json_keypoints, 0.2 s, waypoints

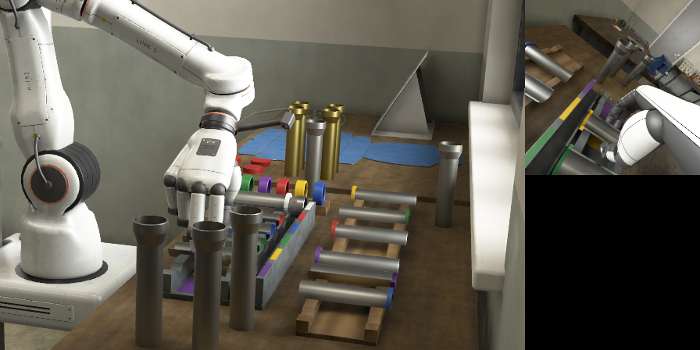R 385 -112 44, 0 0 -100, -1 -100 0, 36, tips 21 36 176, 33 93 178, 9 93 178, -14 61 79, -32 59 72. Camera 750 -1450 495, -20 95 -23, 97 22 5
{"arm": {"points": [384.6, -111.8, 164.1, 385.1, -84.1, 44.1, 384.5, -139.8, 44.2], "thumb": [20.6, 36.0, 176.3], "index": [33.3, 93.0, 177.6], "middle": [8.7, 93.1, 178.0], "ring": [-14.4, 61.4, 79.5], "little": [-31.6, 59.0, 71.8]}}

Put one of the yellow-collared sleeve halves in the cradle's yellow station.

{"arm": {"points": [384.6, -112.2, 162.9, 385.1, -84.9, 42.8, 384.5, -139.8, 42.9], "thumb": [20.1, 35.4, 176.4], "index": [33.3, 93.1, 177.7], "middle": [8.8, 93.2, 178.0], "ring": [-14.6, 61.8, 79.2], "little": [-31.1, 59.0, 71.8]}}
